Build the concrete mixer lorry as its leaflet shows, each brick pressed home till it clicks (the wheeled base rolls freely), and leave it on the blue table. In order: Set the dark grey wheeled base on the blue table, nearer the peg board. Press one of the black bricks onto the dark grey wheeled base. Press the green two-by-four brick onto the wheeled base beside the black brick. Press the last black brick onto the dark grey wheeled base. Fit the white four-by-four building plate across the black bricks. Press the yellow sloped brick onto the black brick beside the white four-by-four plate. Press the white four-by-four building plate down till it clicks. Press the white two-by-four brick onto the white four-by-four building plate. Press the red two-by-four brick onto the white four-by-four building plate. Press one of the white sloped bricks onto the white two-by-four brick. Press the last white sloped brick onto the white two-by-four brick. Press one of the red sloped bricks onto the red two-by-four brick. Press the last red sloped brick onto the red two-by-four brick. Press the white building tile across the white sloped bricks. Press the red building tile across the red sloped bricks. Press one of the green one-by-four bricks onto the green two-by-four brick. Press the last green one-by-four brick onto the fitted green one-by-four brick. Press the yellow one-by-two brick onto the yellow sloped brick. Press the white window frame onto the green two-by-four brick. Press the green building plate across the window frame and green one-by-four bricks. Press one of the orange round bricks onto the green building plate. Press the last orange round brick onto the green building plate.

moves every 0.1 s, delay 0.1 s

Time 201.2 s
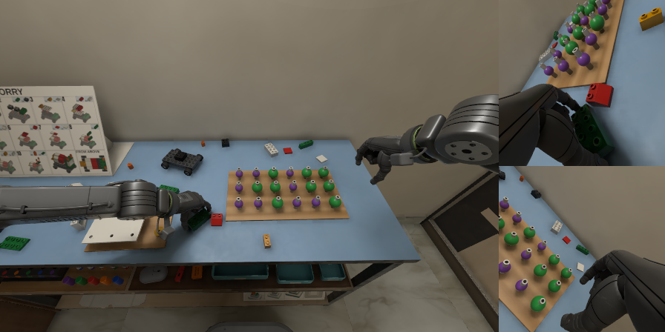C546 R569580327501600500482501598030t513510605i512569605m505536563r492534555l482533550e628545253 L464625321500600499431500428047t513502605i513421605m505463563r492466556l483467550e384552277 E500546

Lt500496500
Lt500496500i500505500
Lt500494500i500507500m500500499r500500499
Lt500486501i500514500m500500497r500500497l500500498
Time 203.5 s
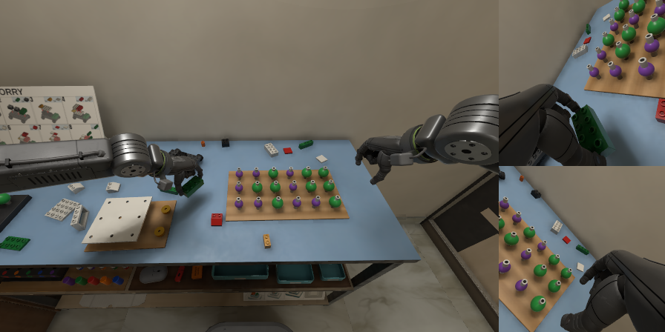C546 R569580327501600500483501598030t513510605i512569605m505536563r492534555l482533550e628545253 L458607341501600499444499417040t513497605i513427606m505462553r491465548l482465543e385543279 E500546

L481499568501486500500
L481503567501487501500
L481506565501487501500
L484511556501488500500
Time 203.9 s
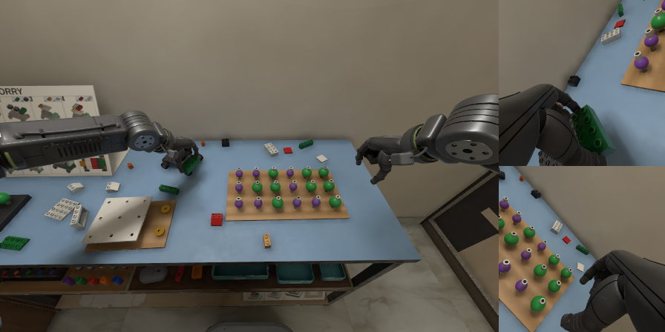C546 R569579327501600500483500598030t513510605i512569605m505536563r492534555l482533550e628545253 L452606362501600498456499410040t513497605i513427606m505462553r491465547l482465543e392541287 E500546

L488517542501490500500
L492518526502493500500
L495514513
hold
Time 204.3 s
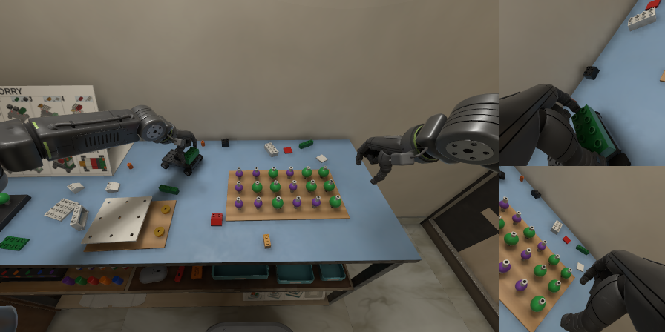C546 R569579326501600500482501598030t513510605i512569605m505536563r492534555l482533550e628545253 L449611375501600499466499406040t513497605i513427606m505462553r491465547l482465543e399545294 E500546

hold
hold
hold
hold
L500503500500499499500
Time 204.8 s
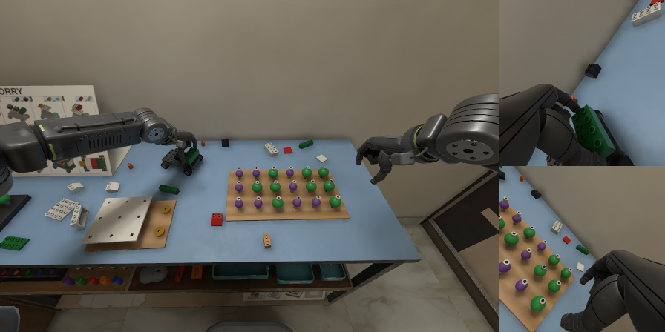C546 R569579326501600500482500598030t513510605i512569605m505536563r492534555l482533550e628545253 L448612376501600500466500406040t513497605i513427606m505462553r491465547l482465543e400546295 E500546

L500506501
L500508501499499498500
L499508500
L499507499
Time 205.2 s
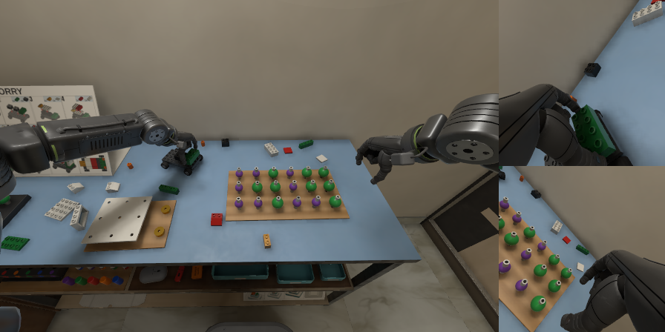C546 R569579327501600500482501598030t513510605i512569605m505536563r492534555l482533550e628545253 L448614377502600500467500406040t513497605i513427606m505462553r491465547l482465543e400547295 E500546

L500506499
L500505499
L500505499
Le502499501
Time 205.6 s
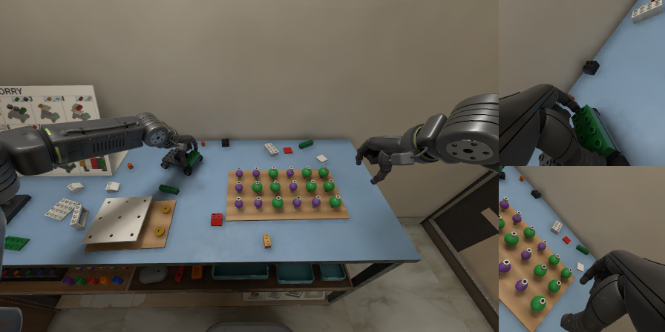C546 R569579326501600500482501598030t513510605i512569605m505536563r492534555l482533550e628545253 L448616377503600499467500405041t513498605i513427606m505462553r491465547l482465543e400548296 E500546

L500504499
hold
hold
hold
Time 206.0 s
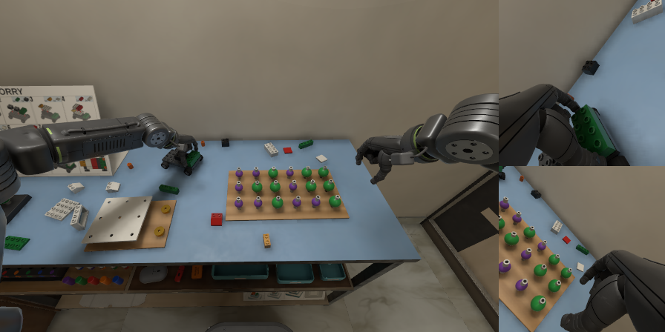C546 R569579327501600500482500598030t513510605i512569605m505536563r492534555l482533550e628545253 L448616377503600499467500405041t513498605i513427606m505462553r491465547l482465543e401548296 E500546

L499504499t502474498i501525497
L499505499t503462493i503536491
L499506499t503461492i503537490
L499507499t504460492i504538490
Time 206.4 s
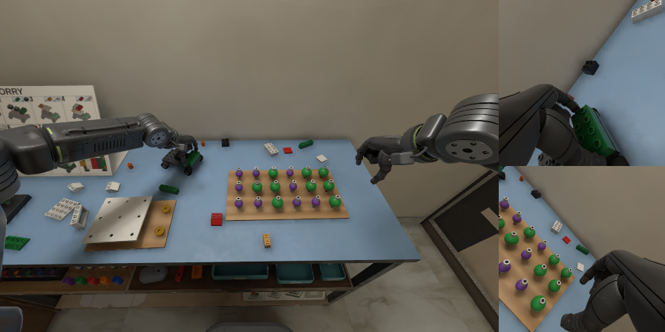C546 R569579327501600500482500598030t513510605i512569605m505536563r492534555l482533550e628545253 L448616377503600499467500405040t512498605i513428605m505462553r491465547l482465543e401548297 E500546

L499509499r500499499
L499510499
L499512499
L499513499
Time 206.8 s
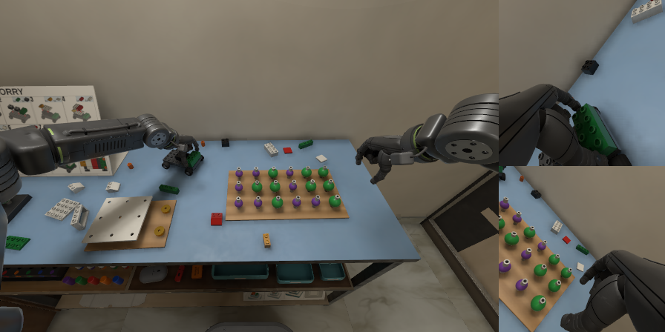C546 R569579327501600500482500598030t513510605i512569605m505536563r492534555l482533550e628545254 L448617378503600499467500405040t515497605i516428606m505462553r491464547l482465543e401548297 E500546

L499514499
L498516499
hold
hold
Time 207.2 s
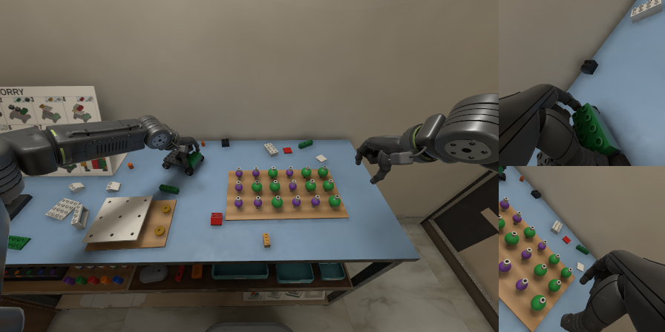C545 R569579327501600500482500598030t513510605i512569605m505536563r492534555l482533550e628545254 L449618378503600500468501405040t515498605i517428606m505462553r491464547l482465543e401549298 E500546

hold
hold
L497512499499500501500t500470496i499529494
L496512499t500490500i499510499
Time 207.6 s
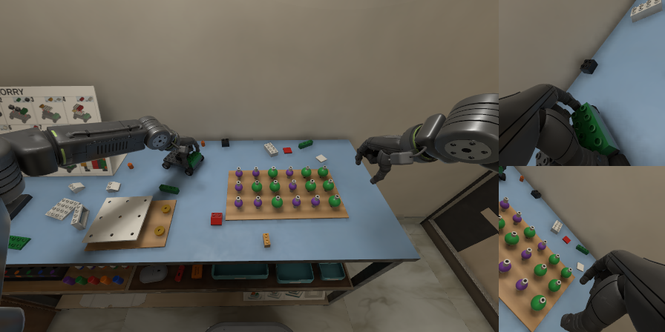C545 R569579327501600500482500598030t513510605i512569605m505536563r492534555l482533550e628545254 L449618378503600500468501405040t515498605i517428606m505462553r491464547l482465543e401549298 E500546

Lt500501500i501500500
Lt501501500i501499500
L497506498t501501500i502498500
L498504498t500502500i501497500
